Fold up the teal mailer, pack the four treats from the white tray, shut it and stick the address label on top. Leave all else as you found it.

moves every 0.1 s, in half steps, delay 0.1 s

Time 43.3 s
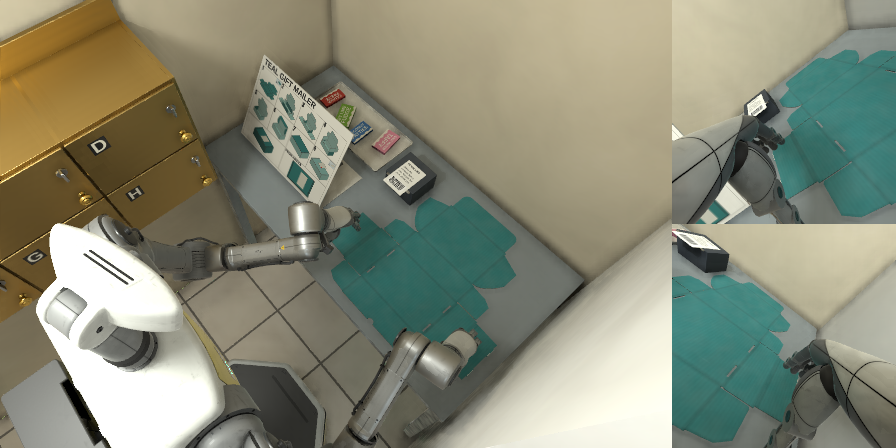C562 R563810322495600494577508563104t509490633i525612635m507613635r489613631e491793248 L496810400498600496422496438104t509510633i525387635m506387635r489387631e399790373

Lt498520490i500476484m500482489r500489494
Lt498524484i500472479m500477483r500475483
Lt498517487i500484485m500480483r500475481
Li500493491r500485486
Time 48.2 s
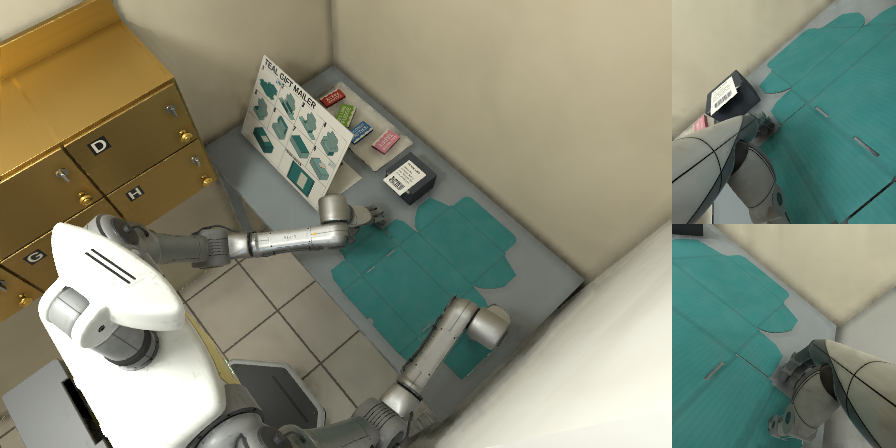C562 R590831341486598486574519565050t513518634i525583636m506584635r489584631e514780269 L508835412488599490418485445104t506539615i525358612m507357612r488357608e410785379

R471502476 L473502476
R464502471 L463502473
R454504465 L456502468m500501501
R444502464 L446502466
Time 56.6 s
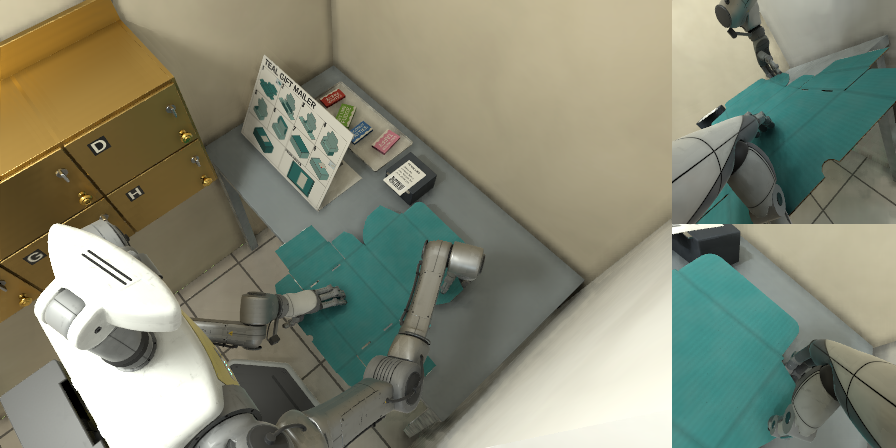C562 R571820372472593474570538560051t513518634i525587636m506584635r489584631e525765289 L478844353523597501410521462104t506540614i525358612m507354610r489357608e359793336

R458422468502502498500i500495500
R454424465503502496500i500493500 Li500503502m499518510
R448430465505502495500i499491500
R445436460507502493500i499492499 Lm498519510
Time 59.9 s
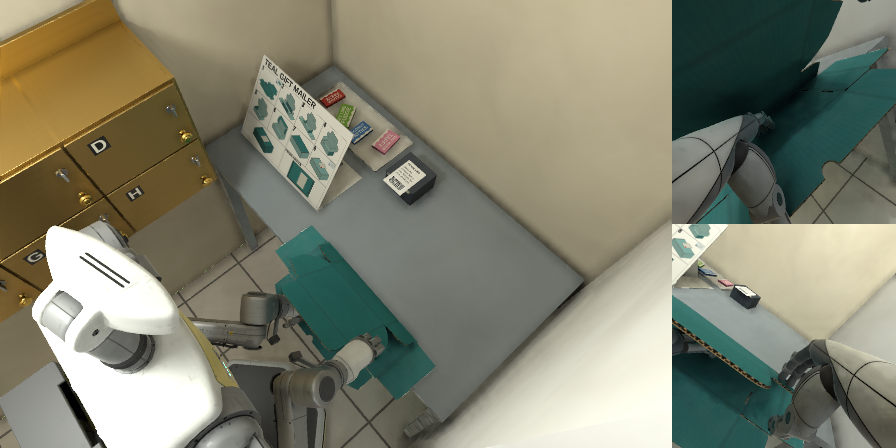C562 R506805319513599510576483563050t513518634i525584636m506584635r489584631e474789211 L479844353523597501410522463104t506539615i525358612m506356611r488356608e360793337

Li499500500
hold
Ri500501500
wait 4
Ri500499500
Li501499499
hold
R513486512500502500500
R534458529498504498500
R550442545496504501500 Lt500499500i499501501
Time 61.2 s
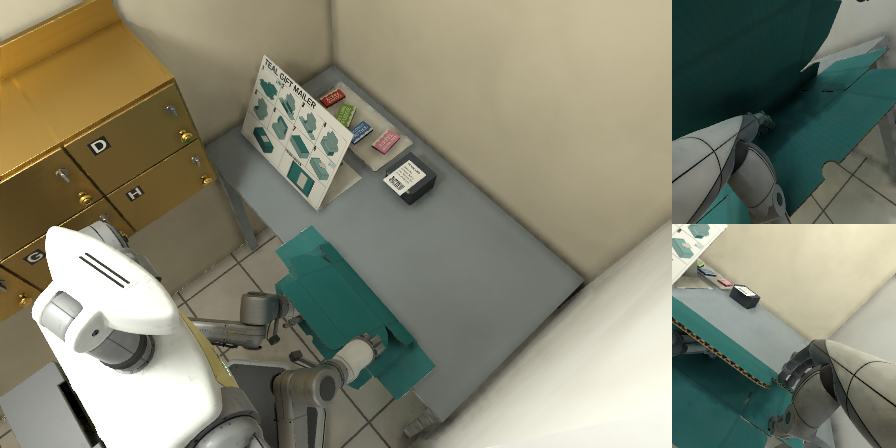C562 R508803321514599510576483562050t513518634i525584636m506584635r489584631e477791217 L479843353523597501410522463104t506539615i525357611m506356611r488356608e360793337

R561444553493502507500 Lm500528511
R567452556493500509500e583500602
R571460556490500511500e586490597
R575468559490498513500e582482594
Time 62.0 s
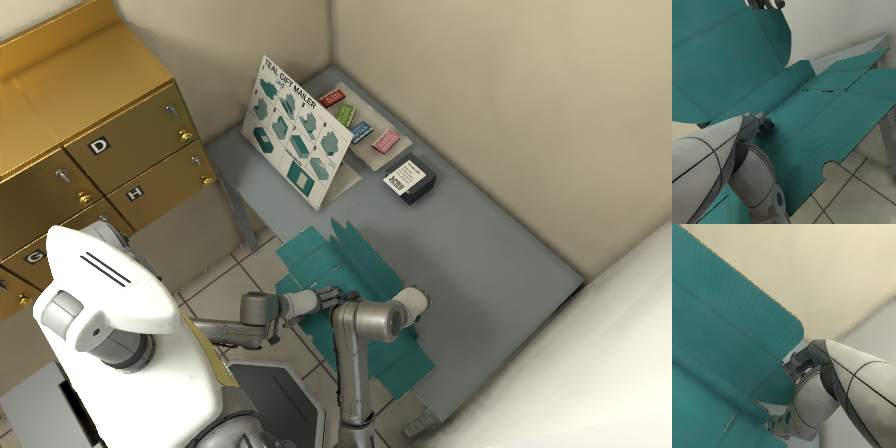C562 R538788345498600497577503564050t513518634i525584636m506584635r489584631e509786256 L479843353523597501410522462104t506540614i525358612m507357611r488356608e359793337

R571512483504504503500 L491496495493496509500
R554512445510504497500 L487484490495494509500
R533512418513504494500 L488476486497492508500m498520508
R516510429511502493500 L489478488497494506500
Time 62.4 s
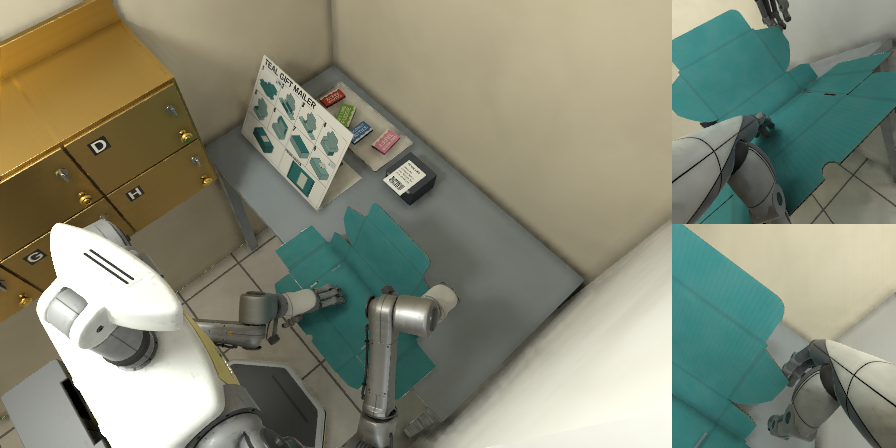C562 R553791340496600500578503562050t513518634i525584636m506584635r489584631e509785246 L477840352522598501411520459104t506538616i524358612m507375619r488356608e359793333

R503506466 Lt500502499
Lm501484495
Lm501479493
L498498500m501482493
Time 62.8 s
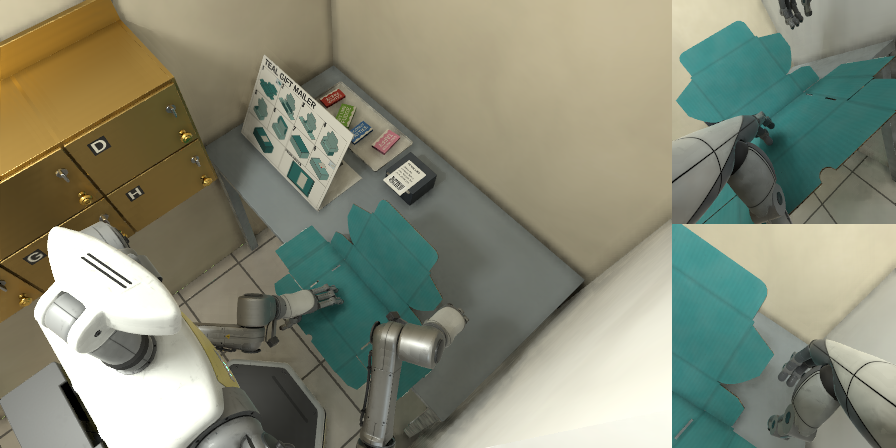C562 R554792333498600504579499562050t513518634i525583636m506584635r489584631e508786241 L477838351520598500411518457104t506539615i524358612m506373620r488356608e359793333

Lm500489494
hold
R494498497 L497500495
hold
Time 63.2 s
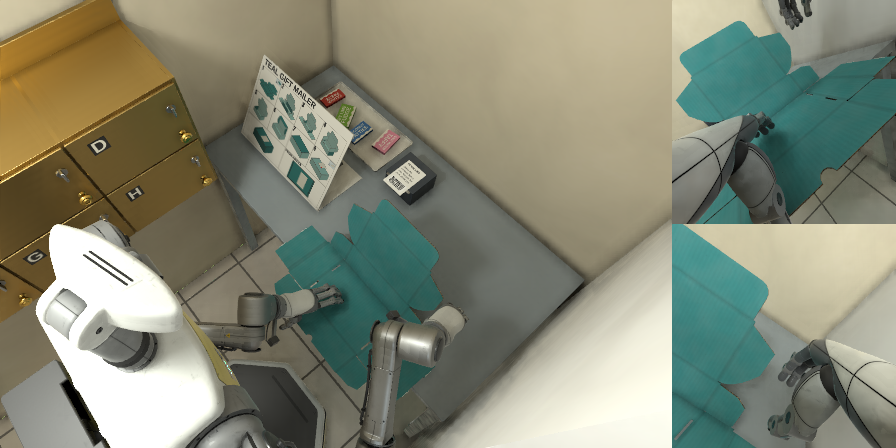C562 R554792333498600504579499562050t513518634i525583636m506584635r489584631e507786241 L476838351520598500411518457104t506539615i524358612m506358613r488356608e359793333

hold
hold
R477508464505496495500 L495482495500498498500e494498513
R458516436509494491500 L491470491501496496500e491498521
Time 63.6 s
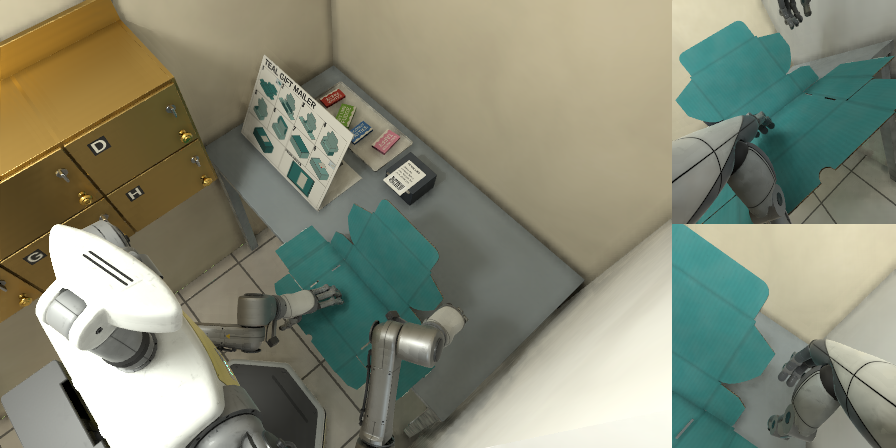C562 R552793331499600505578497563050t513518634i525583636m506584635r489584631e505787237 L476837351520598500412518457104t506539615i524358612m506357613r488356608e358793334

R465510449507496493500 L491478493502496498500e494500515
L496492497
L502500502
hold
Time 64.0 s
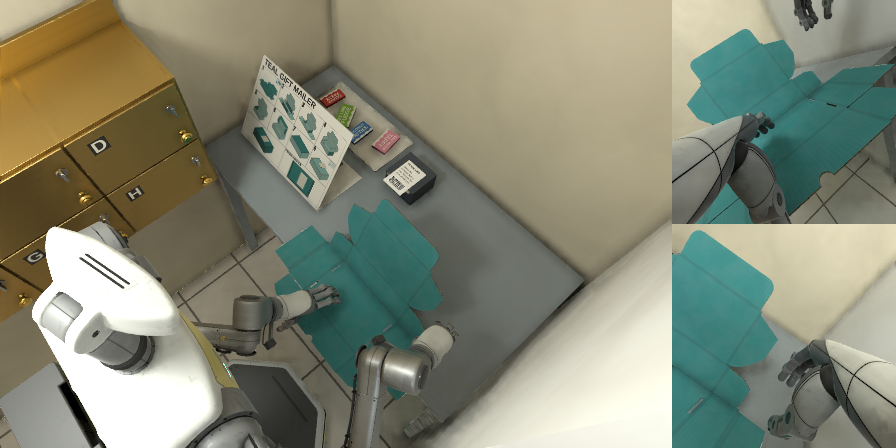C562 R548794324503600508577493564050t513518634i525583636m506584635r489584631e499788228 L475834350521598501413519455104t506539615i524358612m506357613r488356608e358793335

hold
hold
hold
hold
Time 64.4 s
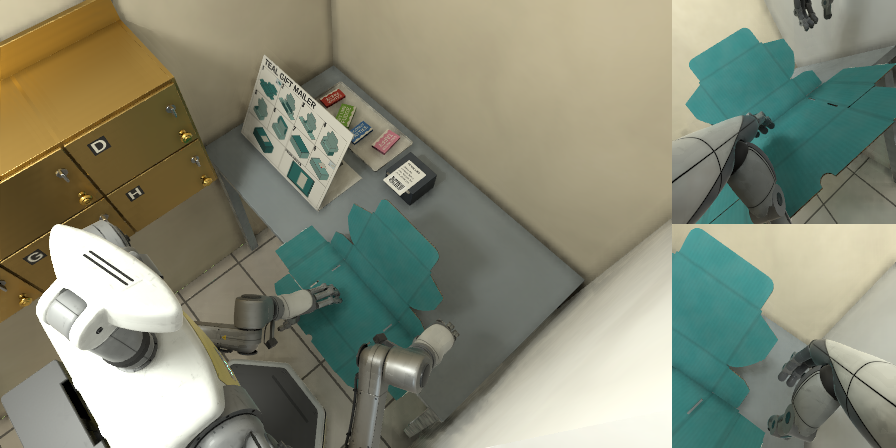C562 R548794324502600508577493564050t513518634i525583636m506584635r489584631e499788228 L476834350521598501413519456104t506539615i524358612m506357613r488356608e358793335

L498500502
hold
hold
hold
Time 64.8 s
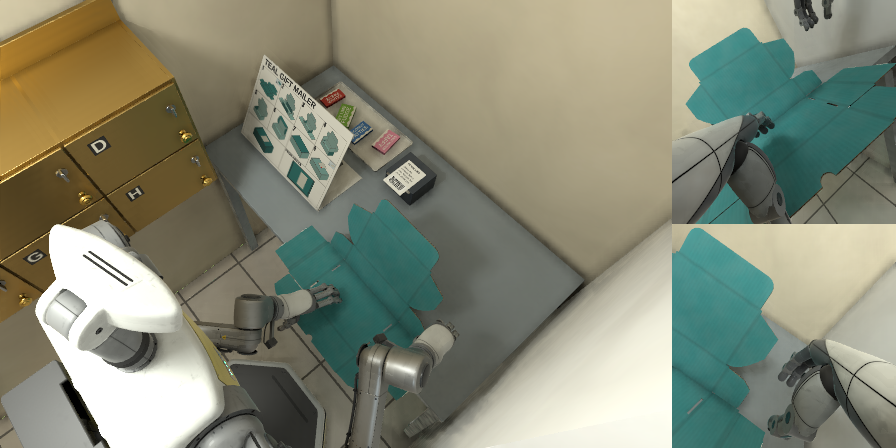C562 R548794324502600508577493564050t513518634i525583636m506584635r489584631e499788228 L476834350521598501413519456104t506539615i524358612m506357613r488356608e358793335

R465508491505494497500 L507494507498500500500t500499500i500503503m500504503r500505504
R431518485509488493500e441506447 L516490514498502502500t501495503i500507507m500507507r500508507
R418520481513488494500e426506439 L518486517497504504500t501492507i500509509m500510509r500510509
R418522481513488494500 L516486516497504504500t501490509i500511509m500511509r500510509
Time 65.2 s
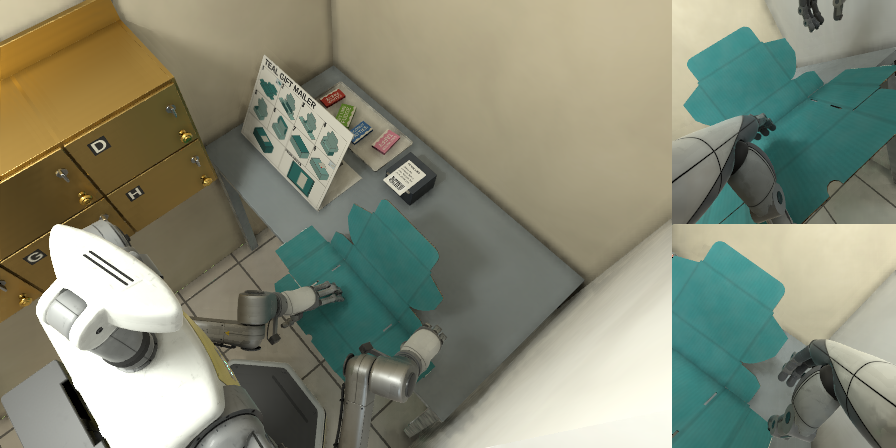C562 R537797322505599514572486568050t513518634i525583636m506584635r489584631e488789220 L479832352519598500412517457104t506534618i524364619m506364619r488364615e361794339

R420524483511488493500 L516488516497502504500t501489508i500511509m500511509r500511509
R422522483511488495500 L518488517499502504500t501489505i500511508m500511508r500511508
R424524483513488496500 L520488517499502504500t501491503i500511507m500511507r500511507
R423528485513488494500 L520486517497504504500t501494502i500511506m500511506r500511507
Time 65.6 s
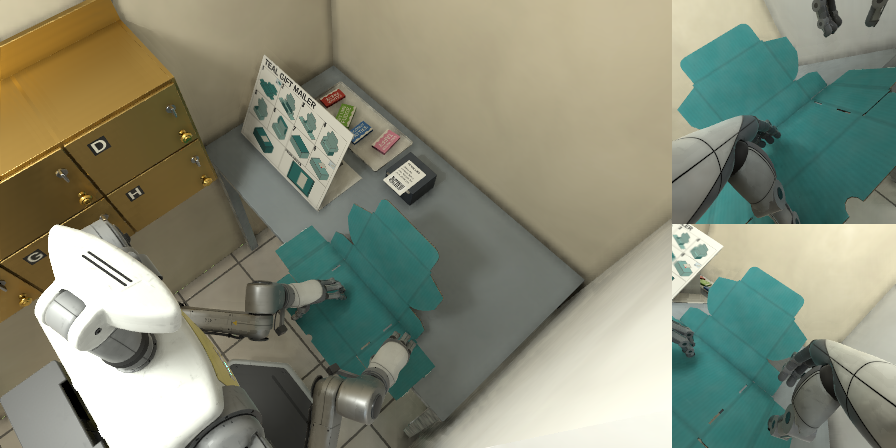C562 R519802318508597523565477573050t513518634i525583636m506584635r489584631e470788208 L483830356516599498410514458104t507521628i524379630m506379630r488378626e367795345

R425530490511488493500 L518486517497504504500t501496501i500510506m500510505r500511505
R424532496511488493500 L516488516t500496502i500510504m500510503r500511503
R425536500511488493500 L518488517497502504500t501493504i500511502m500511501r500511501
R427540502511490495500 L518488517497504504500t501491504i500509500m500510500r500510500
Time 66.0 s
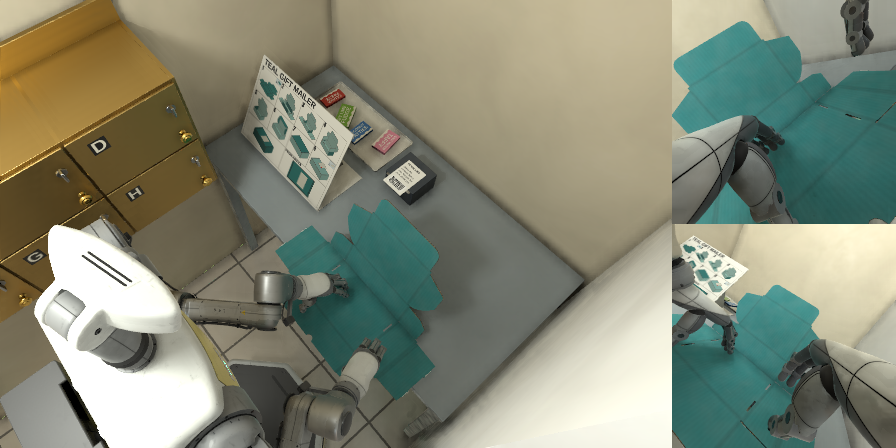C562 R503809317511594532556467576050t513518634i525583636m506584635r489584631e451784200 L487827360514599496409511460104t508514631i524393636m506393635r489393631e373795350

R429542504511490493500 L518488517t501490503i501508500m500510500r500510500
R430542507511490493500 L518486517499502504500t502490501i501509500m500510500r500510500
R434546509511490495500 L518486515497504504500t501492500i500510500m500510500r500510500
R442550512509492495500 L520486515497504504500t501493500i500511500m500511500r500510500
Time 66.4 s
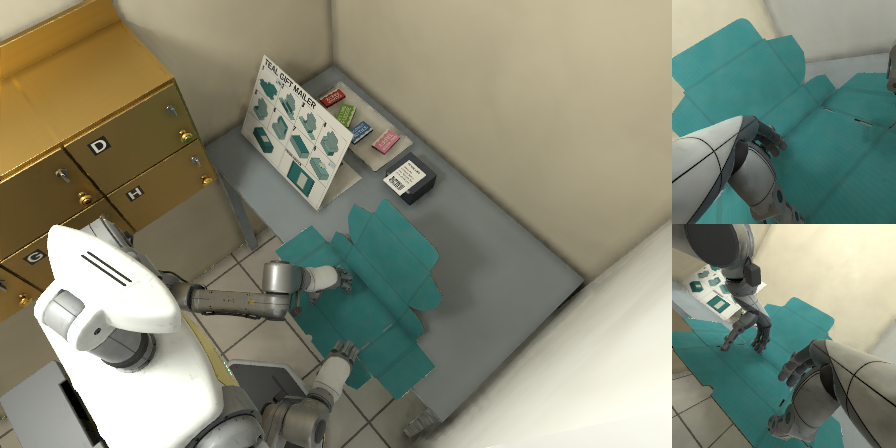C562 R488818319513591540549459577050t513518634i525583636m506584635r489584631e435779198 L491825363511599494408508462080t510501634i525405635m506406635r489406631e379795355

R462556513502496498500 L522488519497502504500t501492500i500510500m500511500r500511500
R484562514498498502500 L523492521497502504500t502490500i500510500m500511500r500511500e532494533
R498560512495500503500 L527518526497504506500t502489500i500510500m500510500r500511500
R505552509494502503500 L529542526497504506500t502489500i500511500m500510500r500510500
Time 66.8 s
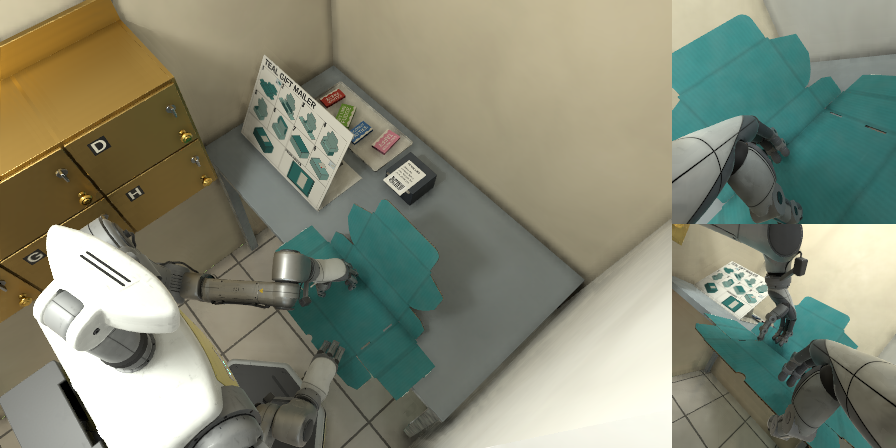C562 R483832322513591540548459578050t513518634i525583636m506584635r489584631e429780204 L496825368507599491407503464055t512490634i525418635m506420635r489420631e386794362

R503530506 L518532517t502490500i500510500m500504500r500505500
Lt502490500i500505500m500505500r500504500
Lt502490500i500503500
Lt501493501i500501500m501500500r500502500
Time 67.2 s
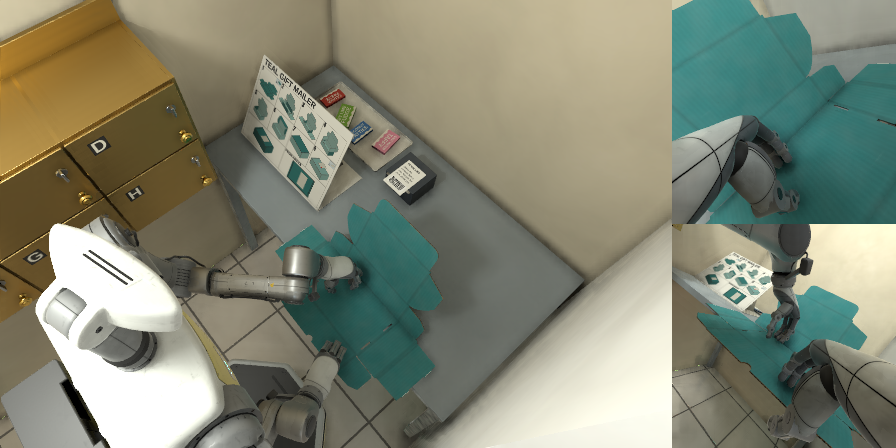C562 R483835323512592538548461578050t513518634i525583636m506584635r489584631e429781206 L499829370506599491406502465034t514477634i525427635m506427635r489427631e388794363

Lt500494499i499506499m500502499
Lt500501500i500501500m500501500
R500500500 L500500500t500498500
R502500500 L502500500t500497500i500501500
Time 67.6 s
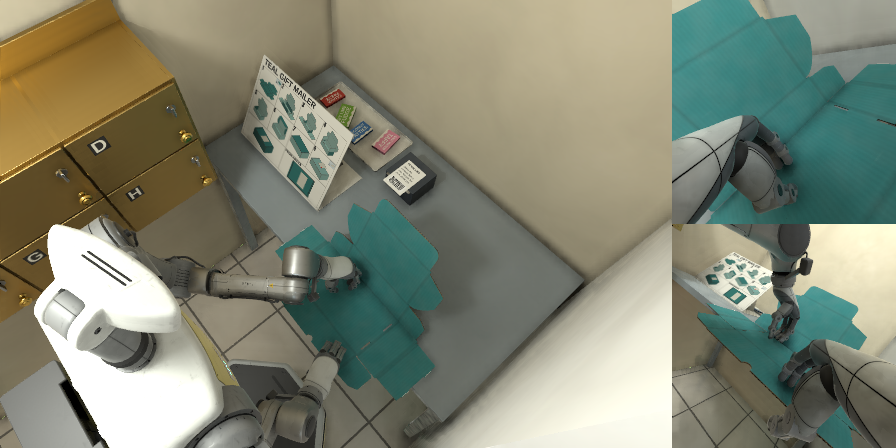C562 R484836323512592538548461578050t513518634i525583636m506584635r489584631e429782206 L499830370506599491406502465028t515474634i525430635m506428635r489428631e388794363

Lt501484497i499508498m500503499
Lt500499500i500499500m500501500
Lt500502501
Lm500499501
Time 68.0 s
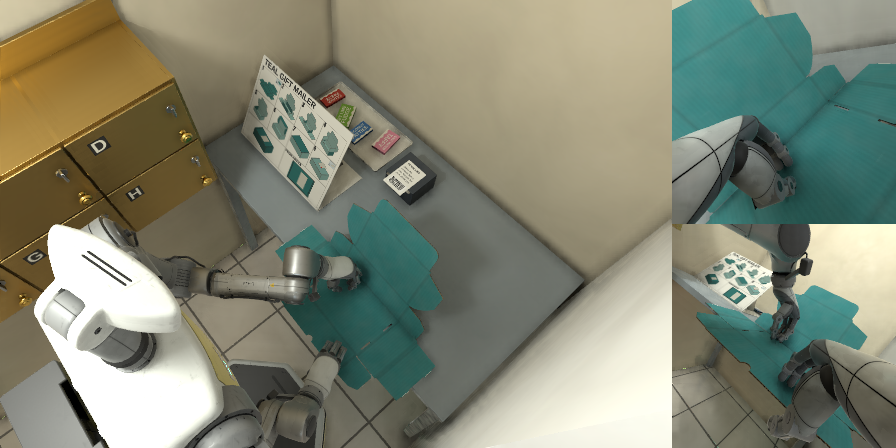C562 R484836323512592538548461578050t513518634i525583636m506584635r489584631e430782206 L499830370506599491406502465022t516468634i525431635m506430635r489428631e388794363

R504498503500502500500 L498502498502502500500
R515496510500506498500 L497512495t500501500
R522496517501512496500 L497520495
R524494519499514496500 L497522495
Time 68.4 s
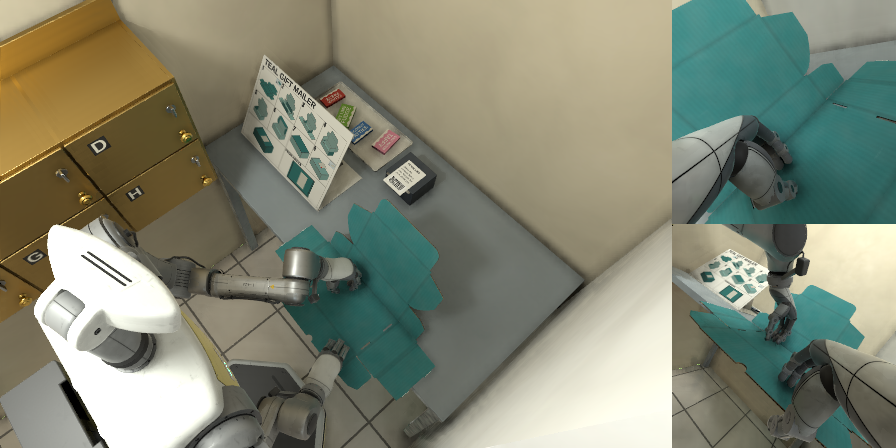C562 R487835325515591538552460576049t513518634i525583636m506584635r489584631e427783211 L499832370505599492406502466025t515470634i525429635m506429635r489428631e388794363

R522486517499512496500 L495518495
R516466512503506494500 L493516495m500499501
R513446512505500495500
R516434514506494497500t501506500 Lm500498501
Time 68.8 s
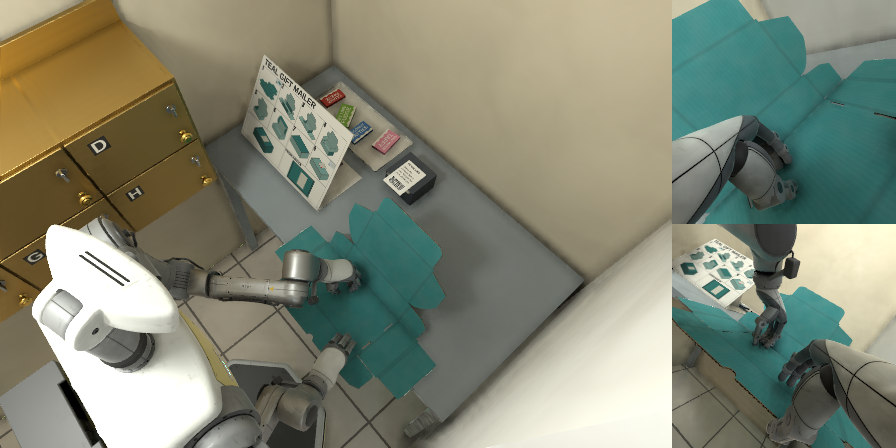C562 R491829328520590538554457573056t512512634i525583636m506584635r489584631e425784216 L499833370506599492406503466023t516468633i525429635m506428634r489428631e387794362

R527434524506492499500t501508500 Lt500498500i500502500m500500501
R540444534504492501500t502510500 Lt500494499i500504499m500502500
R549458541t502511500 Lt501489497i499507498m500504500
R554478546498504500500t502512499e576530537 Lt500491498i499505499
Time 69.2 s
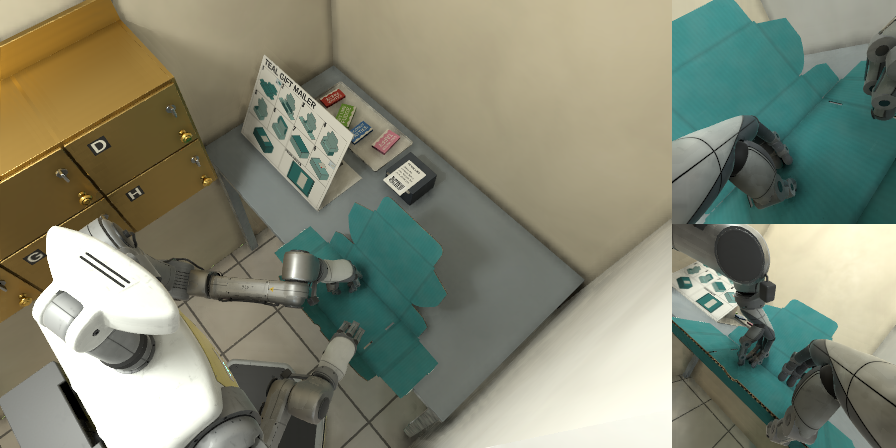C562 R499818334518589541550455574056t512512634i525583636m506584635r489584631e440789215 L499833370506600492406503466017t516463633i524434634m506428634r489428631e387794362

R554496548496510499500t502513499e569526544 Lt500496499i500501500m500503501
R548510545496508497500t502513499e563520539 Lt498511503i501493502m501499503
R538516533498506498500t502512499e551514527 Li501492502
R520510517500504498500t502511499e526508514 Lt498510502i501493501m501497503
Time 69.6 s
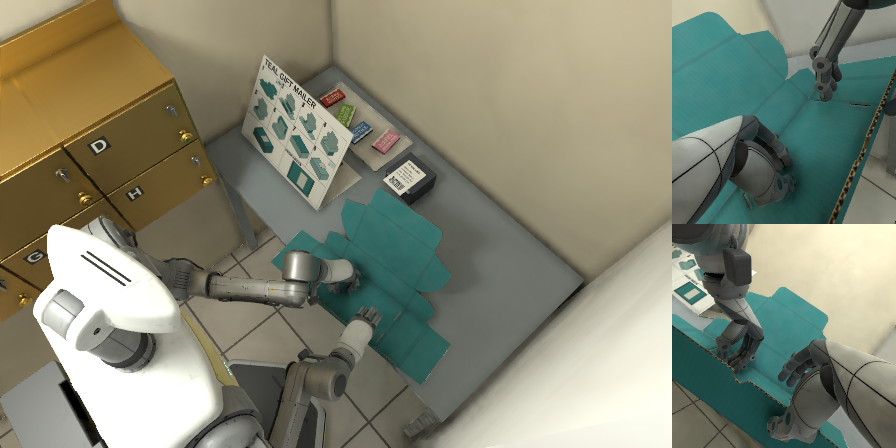C562 R509819343521590537554457572048t513519634i525583636m506584635r489584631e454793223 L499833370507599493406504466016t516463633i525431635m506430634r489428631e387794362

Lt498509502i501495501
Rt501506500 Lt498510502m500497503
Rt501504500 Lt498510502m500496503
Lt498511501i500498500
Rt500503500 Lt498510501m501496503
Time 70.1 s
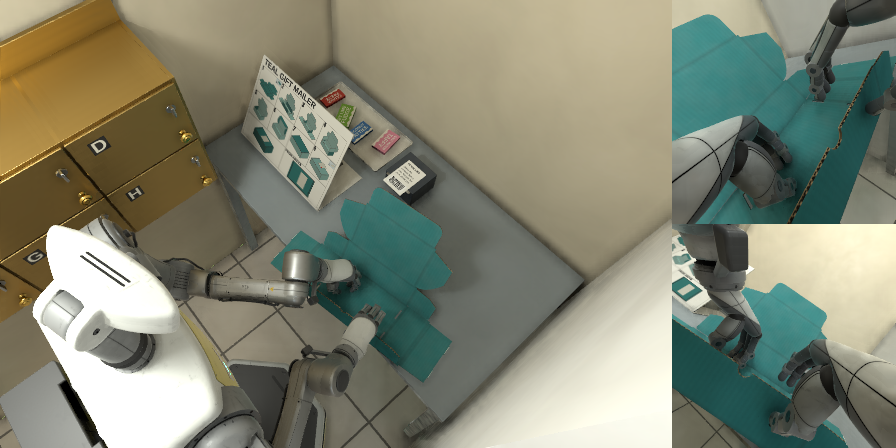C562 R510819343522590537555457572046t514522634i525583636m506584635r489584631e455793223 L499833370507599492406504466022t516467634i525427636m506430634r489428631e387794362

Rt500502500 Lt498510501m501495503
Rt500501500 Lt498508502i500502500
Rt500501500 Lm501494504
Rt500501500
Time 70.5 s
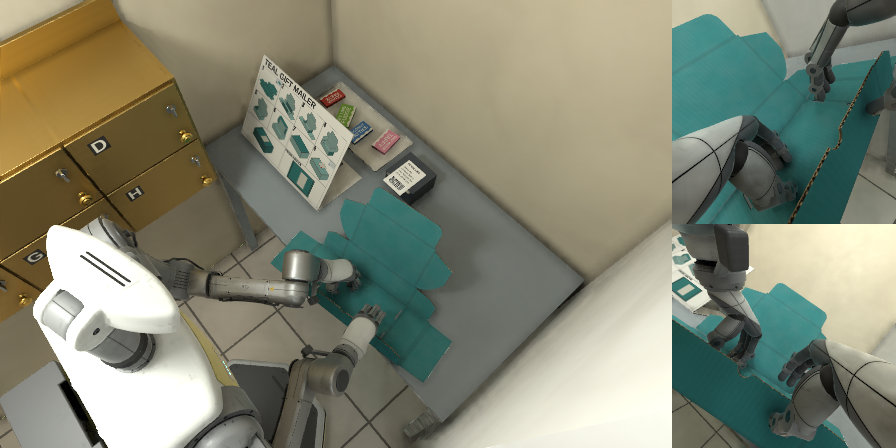C562 R510819343522590538555457572047t514521634i525583636m506584635r489584631e455793224 L499833370506600492406503465025t515470634i525428636m506430635r489428631e387794362

Rt500501500
Rt500499500 Lm501493504
hold
Lt499508501
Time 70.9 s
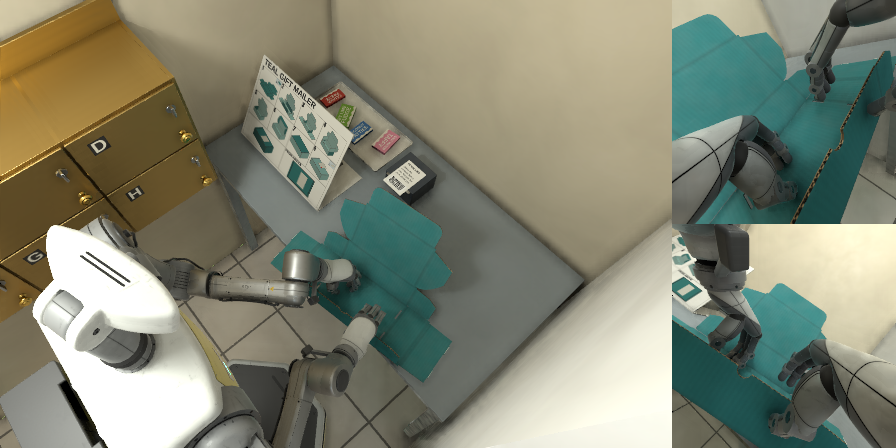C562 R510819344522590538555457572049t513519634i525583636m506584635r489584631e455793224 L499833370506600492406503465025t515470634i525428636m506430635r489428631e387794362

Lm501492503
Rt500501500
Rt500501500 Lm501491503
Lt499507501
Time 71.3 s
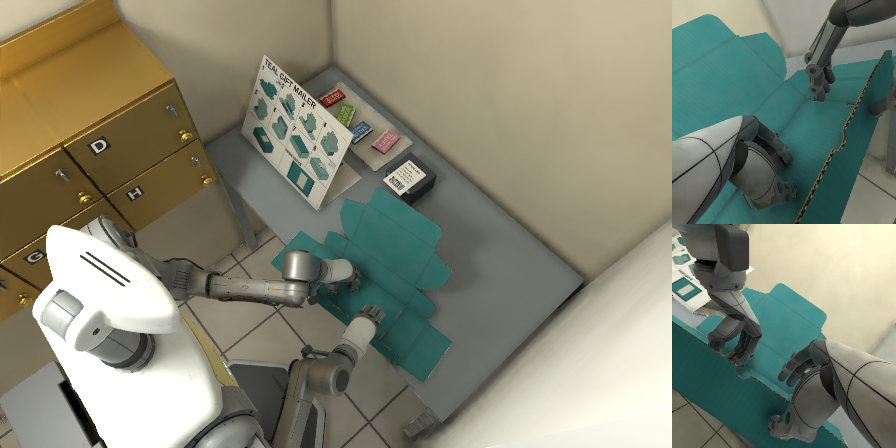C562 R510819344522590538555457572050t513518634i525583636m506584635r489584631e455793224 L499833370506600492406503465025t515471634i525428636m507430635r489428631e387794362

hold
R489498490502498500500
R458486466504492501500 Lm501491504
R435484447506490503500 Lt499506501
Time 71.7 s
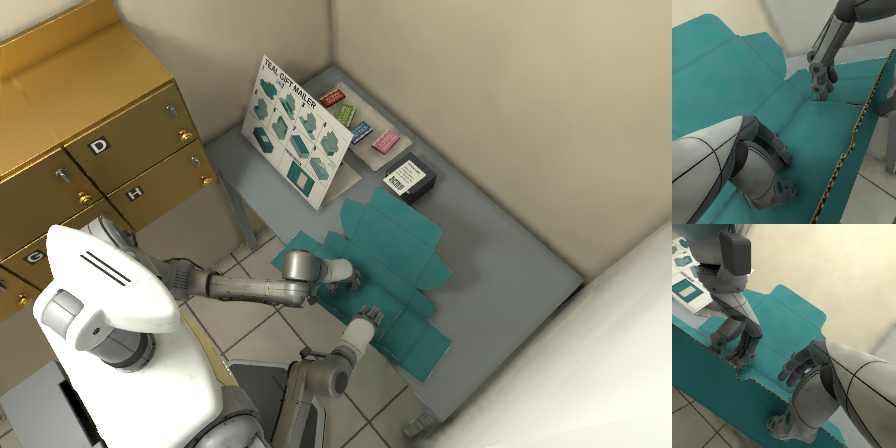C562 R506818340521590539553456573051t513517634i525583636m506584635r489584631e453792219 L499833370506600492406503465026t515471634i525428636m507430635r489428631e387794362

R430502438503494505500 Lm500490504
R444518434497500508500t500501500
R473516430488508516500 Lm501489504
R496508439485510520500t500499500
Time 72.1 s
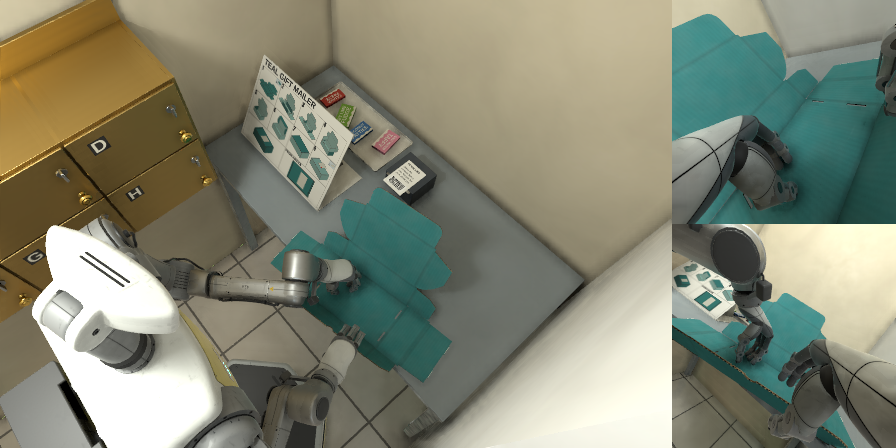C562 R495820326515592537556462573049t513519634i525583636m506584635r489584631e443785206 L498833370506600492406503466026t515471634i525428636m506429635r489428631e387794362

R502504468492506513500 Lm501490504
R501502490 Lt499505501
hold
R500500500498500500500
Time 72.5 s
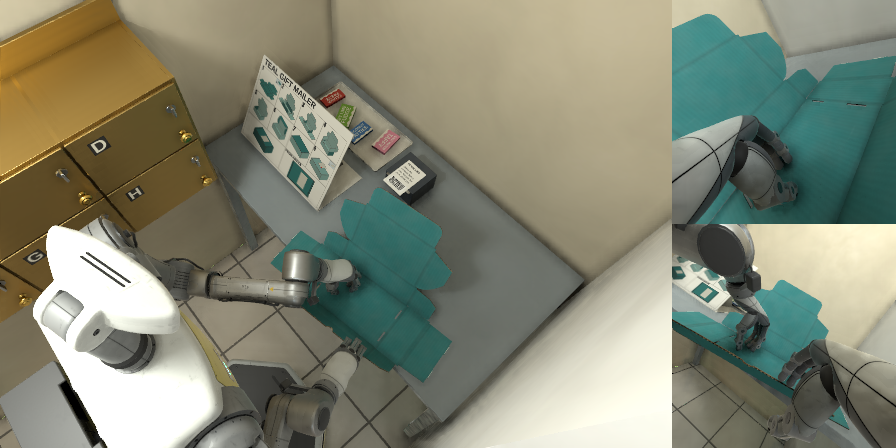C562 R495820321510594533560467573049t513518634i525583636m506584635r489584631e444784203 L499833370506600492406503465026t515471634i525428636m506429635r489428631e387794362

hold
Lt499504501
R514492504496500501500 Lm501489504
R547472512488502502500
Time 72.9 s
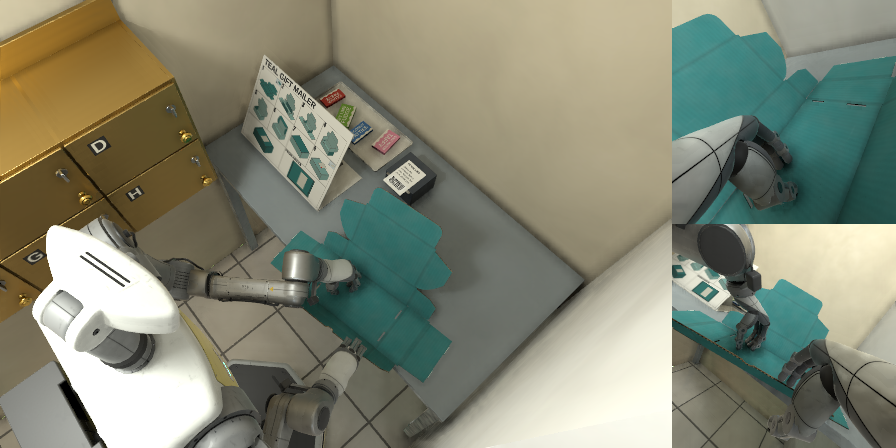C562 R496820322510594532560469573049t513518634i525583636m506584635r489584631e446785203 L498833370506600492406503465026t515470634i525428636m506429635r489428631e387794362

R576458521479502505500e622528537
R588456522477502507500e638526551
R590460520477502507500e629518560 L498518498
R592470523479504505500e617510562
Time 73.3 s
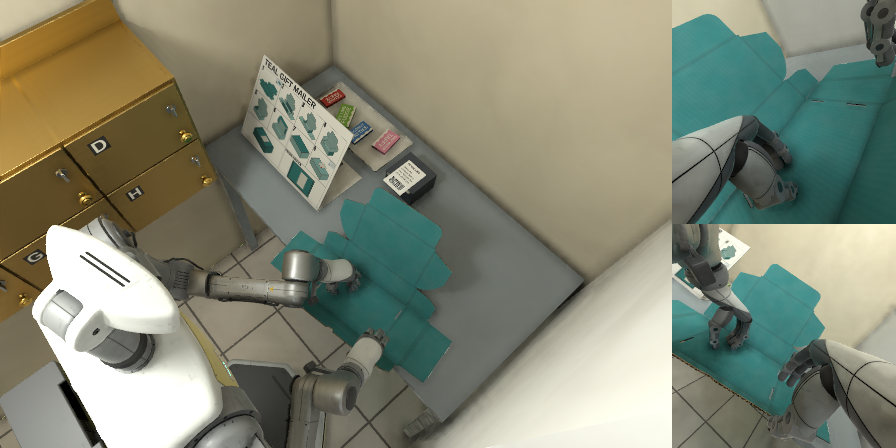C562 R514811325506598516563483576050t513518634i525583636m506584635r489584631e473790214 L499833370506600492406503465026t515471635i525428636m506429635r489428631e387794362

R593484525483506506500
R593498527487506508500 Lm501489505
R593506527487506508500 Lt499503501
R595508527487506506500
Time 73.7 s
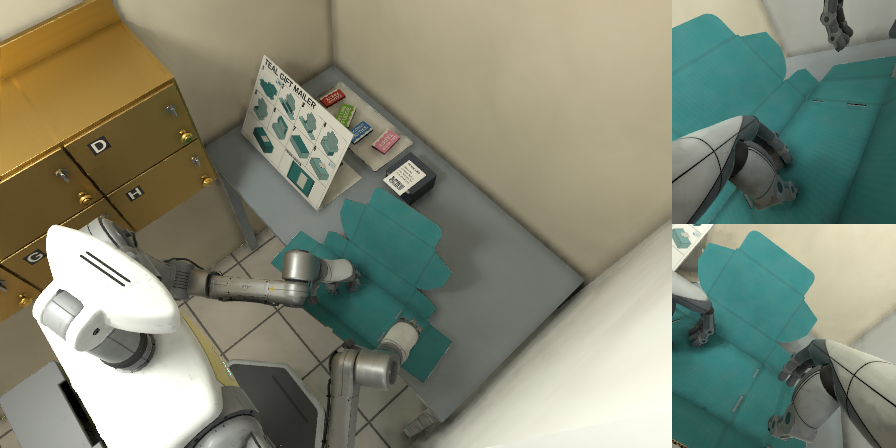C562 R535811331500600505566496575050t513518634i525583636m506584635r489584631e494789227 L499833370506600492406503465026t515471635i525428636m506429635r489428631e387794362

R595510527489506507500
R591520529489506509500
R579536531489506509500 Lt500502500m501488504
R558558532491506509500
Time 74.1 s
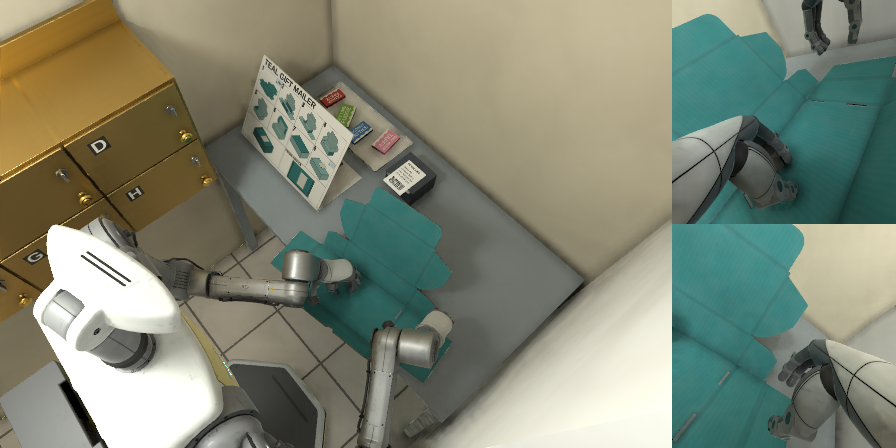C562 R555816337493600495569508572050t513518634i525583636m506584635r489584631e508785239 L499833370506600492406503465026t515471635i525428636m506429635r489428631e387794362

R535570527495504505500
R514568514498502502500 Lm501487504
R498552498500500500500 Lt500501500
R486528486
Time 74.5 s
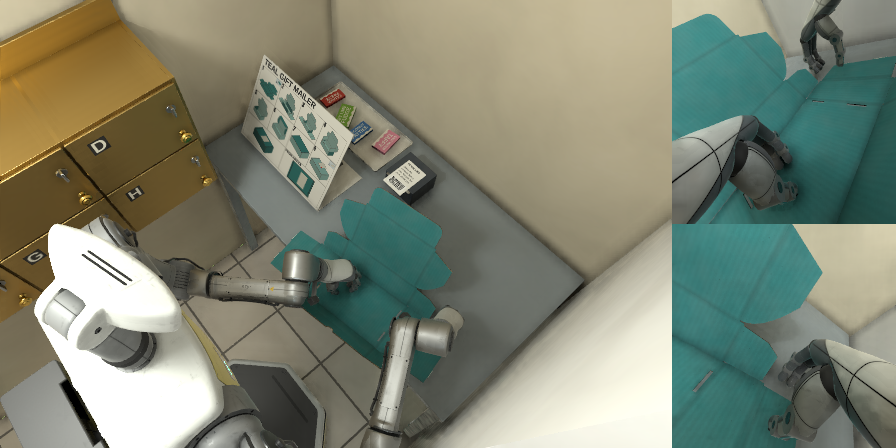C562 R559830340489599492570513570050t513518634i525583636m506584635r489584631e509785245 L499833370506600492406503465026t515471634i525428636m506429635r489428631e387794362

R483510479502498498500 Lt500501500
R481502475
R481500473 Lt500501500
R480500471 Lm501487505
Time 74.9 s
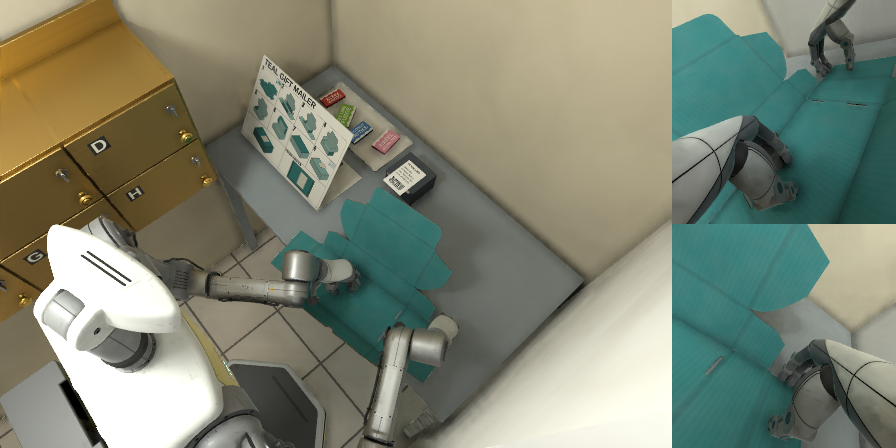C562 R556831335490599493570512571052t513518634i525583636m506588636r489584631e506787239 L498833370506600492406503466027t515471634i525428636m507429635r489428631e387794362

R478500471m500495499
R478500473m500493499 Lt500499500
R479500473m500492499
R479500473m500491498e492498469 Lt500497500m500486505
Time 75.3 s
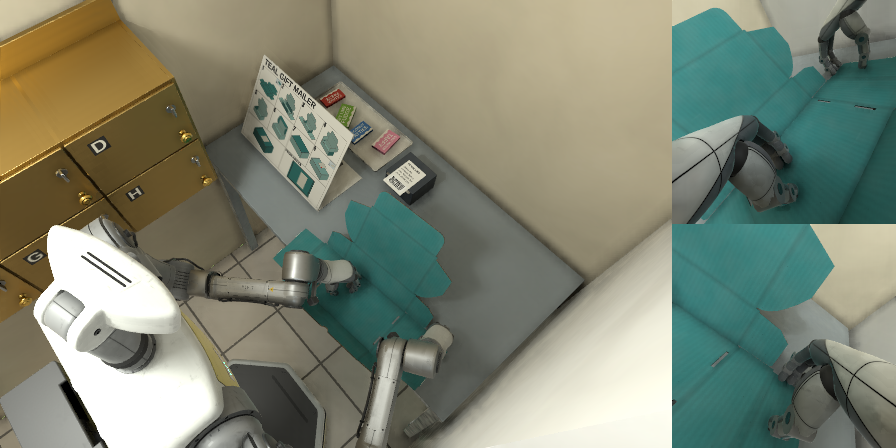C562 R552831329490599493570512571052t513518634i525583636m506589636r489584631e502787233 L499833369506600492406503466028t515473634i525428636m507429635r489428631e387794362

R483496477m501491498e497498475
R493482493m501490498 L496518501500500502500t501495500m499486505
R501470506
R507464511m500498500 Lt501495499
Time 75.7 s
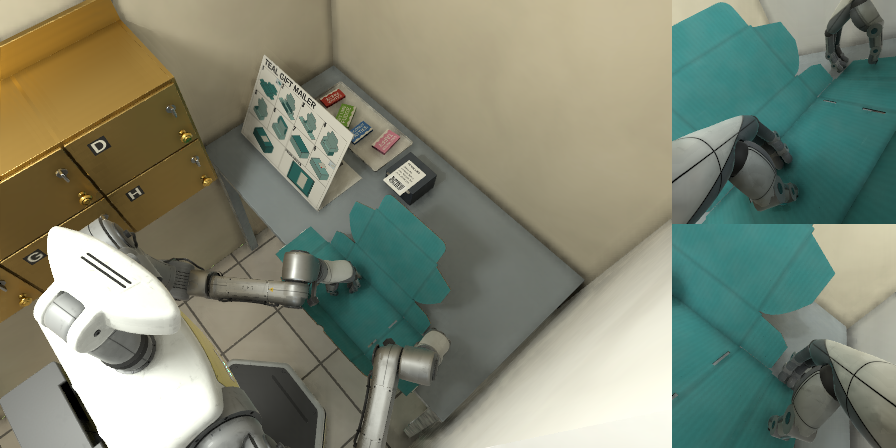C562 R550827327490599493570512571047t513518634i525583636m507579634r489584631e502787230 L498833369506600492406503466028t515472635i525428636m507428635r489428631e387794362

R507468511m500504501 Lt501495499
R503482506 Lt501494499m499487505
Rm500503501
hold
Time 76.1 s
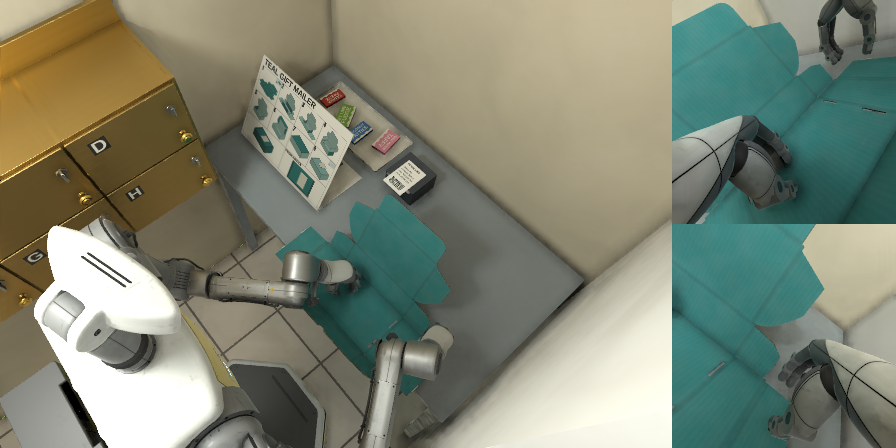C562 R551823328490599493570512571049t513518634i525583636m507583636r489584631e504786231 L499833369506600493406503466023t516467634i525428636m506429635r489428631e387794362

Lt500499500
hold
Lt500501500
R497500504
Lt500502500
Lm500485505
Lt500502501
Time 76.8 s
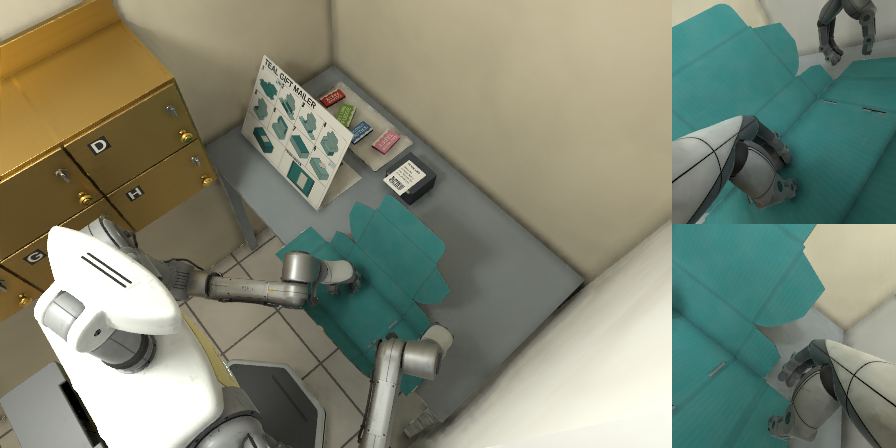C562 R551823328490599493570512571049t513518634i525583636m507584636r489584631e504786231 L499833369506600493406504466023t516468634i525428636m506429635r489428631e387794362

Lt500503501
Lm500485506
L495522503500500500500
L495526503t499504501
L494530503502500498500t499504500
L494530503502500498500m500484505
Lt499505501
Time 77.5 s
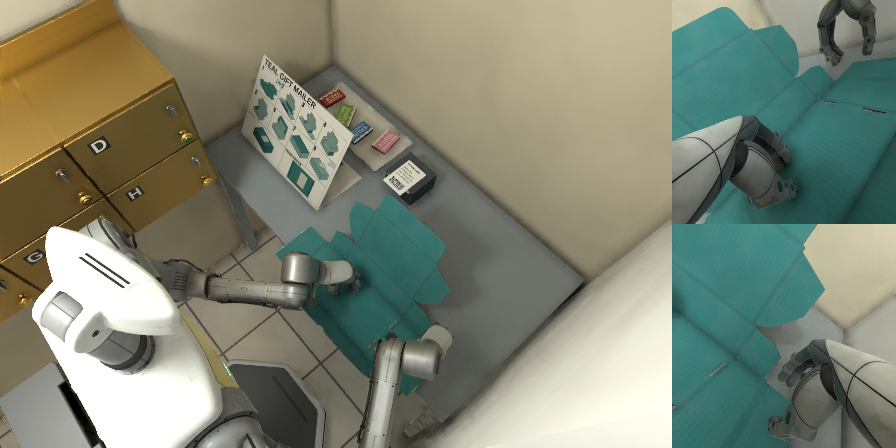C562 R550823328490599493570512571049t513518634i525583636m507584636r489584631e504786231 L499833369509599495406507467023t516468633i525428636m506429636r489428631e386794361

Lm500484505
hold
Lt499506502m500483505
R498498500 L495530503
R474482486505498495500 Lt499507502
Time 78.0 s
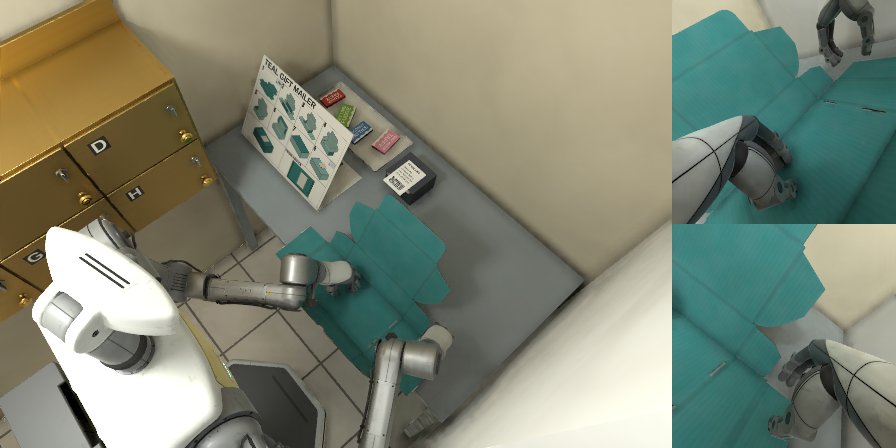C562 R550823328490599493570512571049t513518634i525583636m507584636r489584631e504786231 L499833369509599495406507467023t516468634i525428636m506429636r489428631e386794361

R442462470514496490500 Lm500483504
R423452461520494489500 Lt499507502
R416452462520494489500 Lt499508502m501483504
R412462468520492489500
